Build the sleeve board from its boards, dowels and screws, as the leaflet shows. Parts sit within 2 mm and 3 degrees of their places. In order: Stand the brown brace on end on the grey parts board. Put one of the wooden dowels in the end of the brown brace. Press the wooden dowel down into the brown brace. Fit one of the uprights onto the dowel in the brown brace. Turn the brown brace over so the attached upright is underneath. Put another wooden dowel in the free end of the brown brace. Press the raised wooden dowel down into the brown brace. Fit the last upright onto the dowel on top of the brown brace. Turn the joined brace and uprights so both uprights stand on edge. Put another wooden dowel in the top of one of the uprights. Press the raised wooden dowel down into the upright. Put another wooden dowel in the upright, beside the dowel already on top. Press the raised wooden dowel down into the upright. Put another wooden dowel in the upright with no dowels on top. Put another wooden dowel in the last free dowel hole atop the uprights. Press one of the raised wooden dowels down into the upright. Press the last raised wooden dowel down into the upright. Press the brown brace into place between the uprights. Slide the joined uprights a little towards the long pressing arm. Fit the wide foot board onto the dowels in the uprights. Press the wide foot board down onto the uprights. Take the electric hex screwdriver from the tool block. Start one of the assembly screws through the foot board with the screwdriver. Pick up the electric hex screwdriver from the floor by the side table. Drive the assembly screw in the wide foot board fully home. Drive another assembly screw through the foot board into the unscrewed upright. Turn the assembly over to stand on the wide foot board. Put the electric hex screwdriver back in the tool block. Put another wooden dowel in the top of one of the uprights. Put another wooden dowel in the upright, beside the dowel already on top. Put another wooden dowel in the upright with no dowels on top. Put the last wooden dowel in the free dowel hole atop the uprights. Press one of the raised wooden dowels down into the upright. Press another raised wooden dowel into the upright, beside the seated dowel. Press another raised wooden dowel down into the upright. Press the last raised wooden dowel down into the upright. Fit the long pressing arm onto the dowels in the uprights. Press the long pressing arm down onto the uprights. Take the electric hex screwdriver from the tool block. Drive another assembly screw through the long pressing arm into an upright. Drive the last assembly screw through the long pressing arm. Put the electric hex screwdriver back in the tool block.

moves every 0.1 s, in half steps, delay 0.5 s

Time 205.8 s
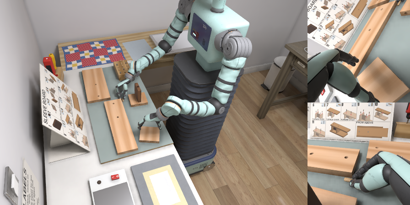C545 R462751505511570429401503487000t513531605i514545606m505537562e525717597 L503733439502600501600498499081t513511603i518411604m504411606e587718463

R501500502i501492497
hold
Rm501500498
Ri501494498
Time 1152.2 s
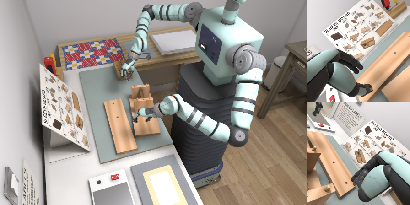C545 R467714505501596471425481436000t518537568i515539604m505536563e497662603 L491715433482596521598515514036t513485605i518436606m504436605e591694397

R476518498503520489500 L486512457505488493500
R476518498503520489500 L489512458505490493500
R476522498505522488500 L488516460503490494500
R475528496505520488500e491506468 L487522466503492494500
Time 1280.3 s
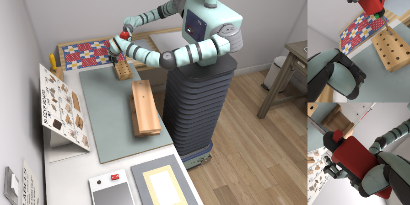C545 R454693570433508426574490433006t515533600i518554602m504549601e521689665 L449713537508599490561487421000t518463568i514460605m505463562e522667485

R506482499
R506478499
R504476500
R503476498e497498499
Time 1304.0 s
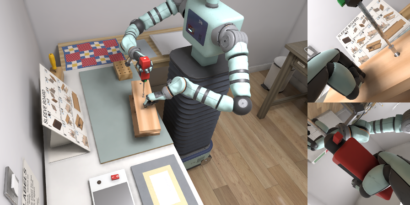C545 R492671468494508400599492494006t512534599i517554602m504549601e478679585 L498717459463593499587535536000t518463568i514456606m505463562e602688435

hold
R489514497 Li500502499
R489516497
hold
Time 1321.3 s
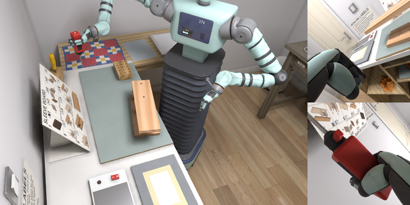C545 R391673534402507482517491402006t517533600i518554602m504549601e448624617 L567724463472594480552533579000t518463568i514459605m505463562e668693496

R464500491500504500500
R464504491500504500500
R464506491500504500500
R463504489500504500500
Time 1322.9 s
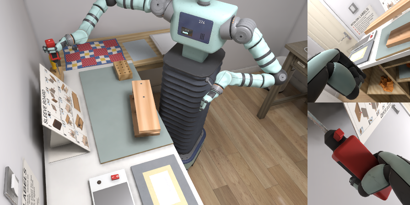C545 R358682525400507495505490401006t517533599i518554602m503549601e439646603 L567724463472594480552533579000t518463568i514459605m505463562e668693496

R494508497
R496502498
R499500498
hold
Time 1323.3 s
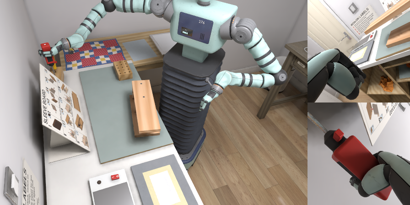C545 R353687524400507497502490401006t517533599i518554602m503549601e438652598 L567724463472594480552532579000t518463568i514459605m505463562e668693496

hold
hold
hold
hold
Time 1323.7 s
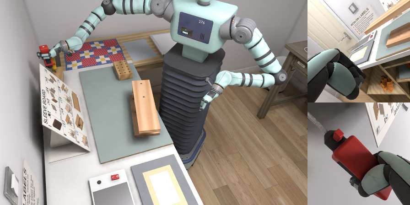C545 R351689523400507498502490401006t517533599i518554602m503549601e438654596 L567724463472594480552533579000t518463568i514459605m505463562e668693496

R506492503
R509490504
R508490502
Rt502527483
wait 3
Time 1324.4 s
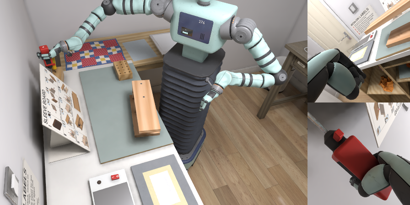C545 R351689523400507498502490401006t517533599i518554602m503549601e438654596 L567724463472594480552532579000t518463568i514459605m505463562e668693496

R504494502
R502496503
hold
R501498502
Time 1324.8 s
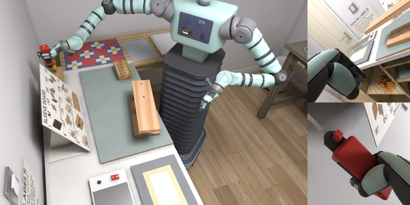C545 R352688523400507498502490401006t515534599i518554602m503549601e438654596 L567724463472594480552533579000t518463568i514459605m505463562e668693496

R501500502
R502500503
R502498503
R501500502
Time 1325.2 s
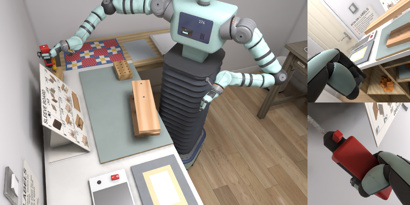C545 R351689524400507498502490401006t515534599i518554602m503549601e438654596 L567724463472594480552533579000t518463568i514459605m505463562e668693496

R503500501e499500494
R504500500
R504500500
R503502501
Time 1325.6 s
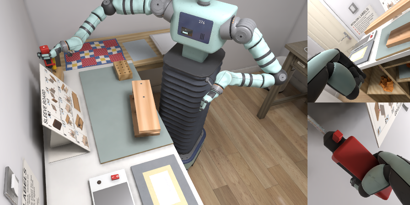C545 R351690524400507498502490401006t515534599i518554602m503549601e438655596 L567724463472594480552532579000t518463568i514459605m505463562e668693496

R503502501
R504502500
R505500501
R504500502
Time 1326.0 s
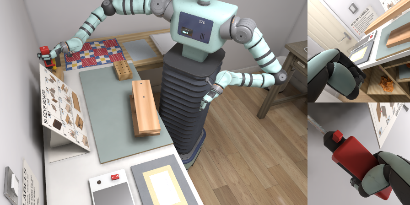C545 R351691524400507498502490401006t515534599i518554602m503549601e438655595 L567724463472594480552533579000t518463568i514459605m505463562e668693496

hold
R504498500
R503498501
hold
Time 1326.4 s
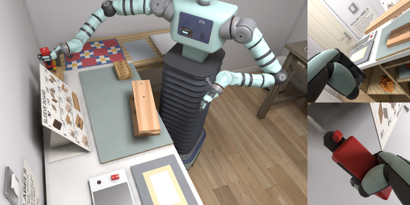C545 R351693524400507498502490401006t515534599i518554602m503549601e438656595 L567724463472594480552533579000t518463568i514459605m505463562e668693496

hold
hold
Rt504527483m501498499
hold
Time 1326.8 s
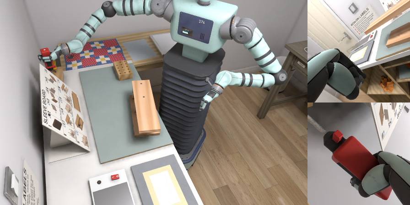C545 R351694524400507498502490401006t515534599i518554602m503549601e438657594 L567724463472594480552533579000t518463568i514459605m505463562e668693496

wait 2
R504496500
R506498499
hold
R503496501
R503498501
R504500502
R505500501
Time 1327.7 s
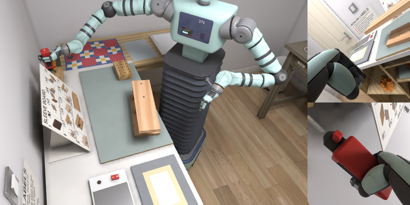C545 R351694524400507498502490401006t515534599i518554602m504549601e438657594 L567724463472594480552533579000t518463568i514459605m505463562e668693496

R504502500
R504502500
R504502500
R503502501
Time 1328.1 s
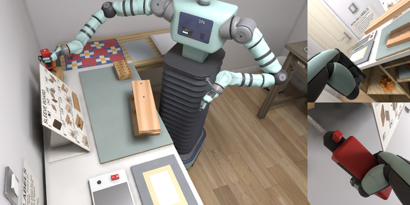C545 R351695524400507498501490401006t515534599i518554602m504549601e439658594 L567724463472594480552533579000t518463568i514459605m505463562e668693496

R503502501
R503504501
R503504501
R504502500t505527483m500499500
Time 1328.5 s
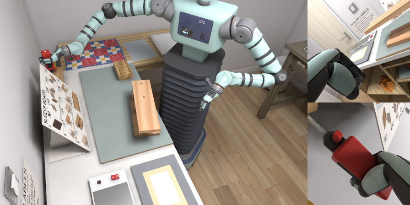C545 R351697523400507498502490401006t515534599i518554602m504549601e439659594 L567724463472594480552533579000t518463568i514459605m505463562e668693496

R504502500
R503502501
R504502502
R504504502
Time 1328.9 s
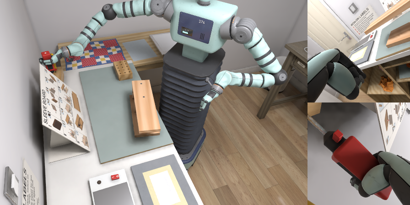C545 R351699523400507498502490401006t515534599i518554602m504549601e439661593 L567724463472594480552533579000t518463568i514459605m505463562e668693496

R503504501
R504504500
R504504502
R504502502
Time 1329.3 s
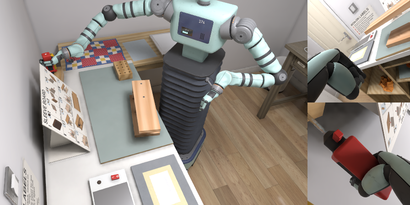C545 R351701524400507498502490401006t516533599i518554602m504549601e439662592 L567724463472594480552533579000t518463568i514459605m505463562e668693496

R504502502
R503502501
R503502501
R503504501
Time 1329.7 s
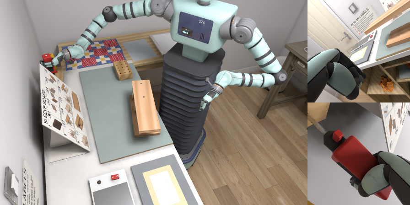C545 R351703524400507498502490401006t516533599i518554602m504549601e439664591 L567724463472594480552533579000t518463568i514459605m505463562e668693496

R503504501
R503502501
R504502502
R504502502
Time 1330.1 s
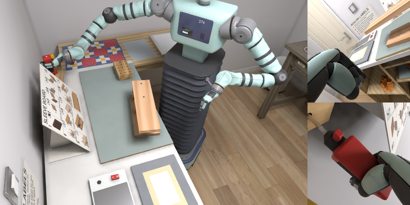C545 R351705524400507498502490401006t517533599i518554602m504549601e440665591 L567724463472594480552533579000t518463568i514459605m505463562e668693496

R504502500
R504502500
R503494501
hold
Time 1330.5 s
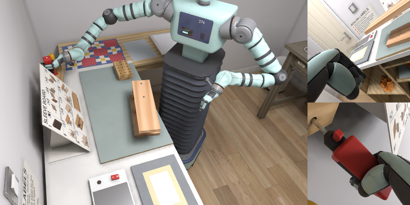C545 R351707524400507498502490401006t517533599i518554602m504549601e440666590 L567724463472594480552533579000t518463568i514459605m505463562e668693496

hold
hold
hold
hold
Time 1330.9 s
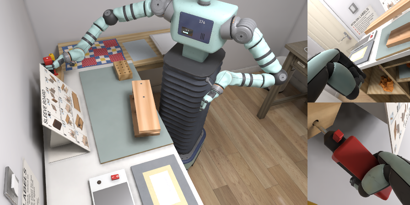C545 R351707524400507498501490401006t516533599i518554602m504549601e440667589 L567724463472594480552533579000t518463568i514459605m505463562e668693496

R503496501t503524487i499484496
Rt501511496i499493499m500499500
Rt500499500i500501500m500501500
hold
Rt500499500i500501500m500502500
Rt500499500i500501500m500503500
Rt499493501i500505501m500507501
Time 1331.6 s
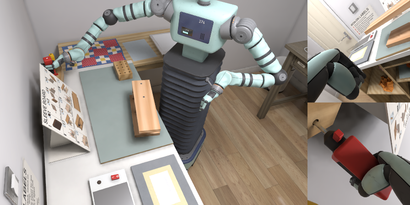C545 R351707524400507498502490401008t516532600i518556602m504549601e440667589 L567724463472594480552533579000t518463568i514459605m505463562e668693496

Rt498481503i500515503m500514503
Rt497471503i499524502m500519503
Rt498471502i499525501m499522503
Rt498479501i500518499m499521501
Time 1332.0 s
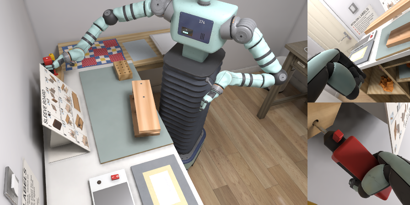C545 R351707524400507498502490401012t516530600i518558602m504551601e440667589 L567724463472594480552533579000t518463568i514459605m505463562e668693496

Ri500508499
Ri501500500
Ri500497501m500503500
Ri500496501
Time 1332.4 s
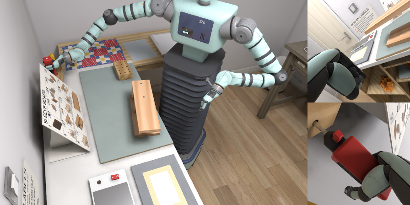C545 R351707524400507498502490401058t514505604i518581605m504570605e440667589 L567724463472594480552533579000t518463568i514459605m505463562e668693496

hold
hold
hold
hold
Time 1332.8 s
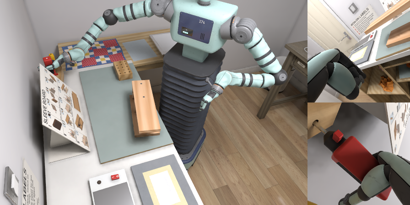C545 R351707524400507498502490401080t512494604i518587605m503584605e440667589 L567724463472594480552533579000t518463568i514459605m505463562e668693496

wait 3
R505496501
R507496500
R510496501
R514494501
R521494500
R524494502
R529494502
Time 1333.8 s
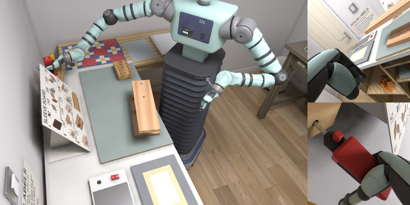C545 R351707524400507498502490401079t512494604i518584605m503585605e440667590 L567724463472594480552533579000t518463568i514459605m505463562e668693496

R534494499
R537496499
R538494501
R538494501
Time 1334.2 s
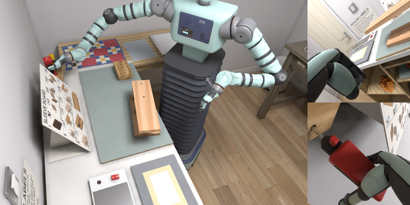C545 R355707523400507498501490401079t512494604i518584605m503585605e440666593 L567724463472594480552533579000t518463568i514459605m505463562e668693496

R537492499
R539494500
R539494503
R536492507
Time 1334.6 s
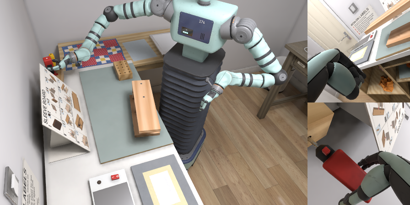C545 R362707523400507498501490401079t512494604i518584605m503585605e440664597 L567724463472594480552533579000t518463568i514459605m505463562e668693496

R536490509
R535488512
R535488512
R533490513
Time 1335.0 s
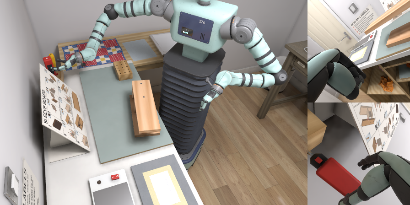C545 R371706523400507498501490401079t512494604i518584605m503585605e441662601 L567724463472594480552533579000t518463568i514459605m505463562e668693496

R533490513
R533492513e502486511
R533490513
R535488512
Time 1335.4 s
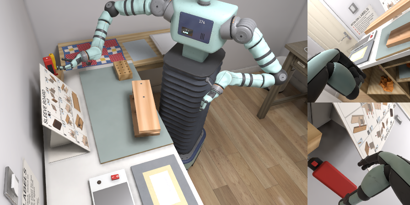C545 R379705526400507498501490401079t512494604i518584605m503585605e441660605 L567724463472594480552533579000t518463568i514459605m505463562e668693496

R536488514
R535484512
R534484510
R532484511
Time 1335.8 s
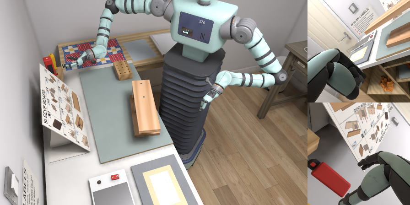C545 R385703528400507498502490401079t512494604i518584605m503585605e442656609 L567724463472594480552533579000t518463568i514459605m505463562e668692496

R532486511
R530484512
R530484512
R532482511
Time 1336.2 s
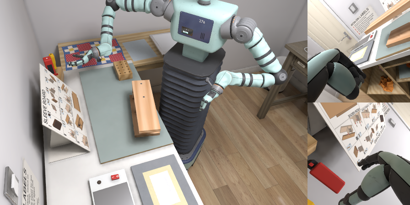C545 R394701531400507498502490401079t512494604i518584605m503585605e443653612 L567724463472594480552533579000t518463568i514459605m505463562e668692496

R535482512
R535484512
R532484511
R530484512
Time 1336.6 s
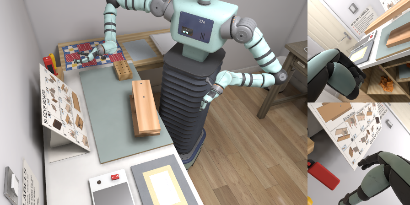C545 R400698534400507498502490401079t512494604i518584605m503585605e443650614 L567724463472594480552533579000t518463568i514459605m505463562e668692496

R530482512
R530482512
R528484509
R526488508
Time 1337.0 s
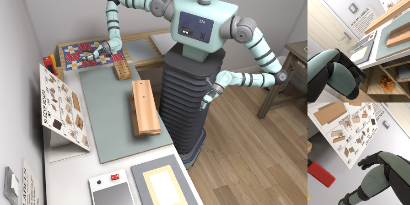C545 R407695536400507498502490401079t512494604i518584605m503585605e444647617 L567724463472594480552533579000t518463568i514459605m505463562e668692496

R521490508
R517490506
R514492504e499494498
R509494504
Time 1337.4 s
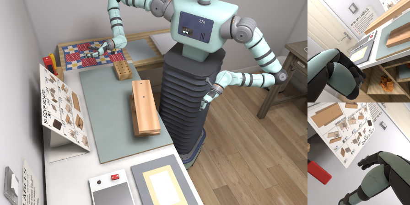C545 R414692539400507498502490401079t512494604i518584605m503585605e445644618 L567724463472594480552533579000t518463568i514459605m505463562e668692496

R505494501
hold
hold
hold
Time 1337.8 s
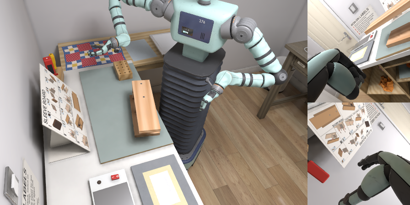C545 R418690541400507498502490401079t512494604i518584605m503585605e445643618 L567724463472594480552533579000t518463568i514459605m505463562e668692496

hold
hold
R500500500
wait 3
Lt500500502i500498501m500500501
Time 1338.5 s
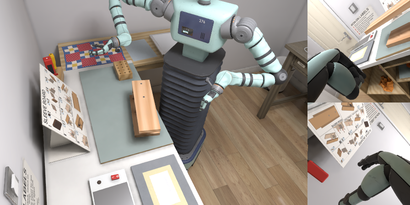C545 R419690541400507498502490401079t512494604i518584605m503585605e445643618 L567724463472594480552533579000t518463568i514459605m505463562e668692496

Lt499501514i499486503m500499508
Lt497516532i500472504m499489529
Lt496535534i501458500m498464540
Lt496545522i503467498m499452533
Li502480497m499456516
Lt499518500i503488497m500477503
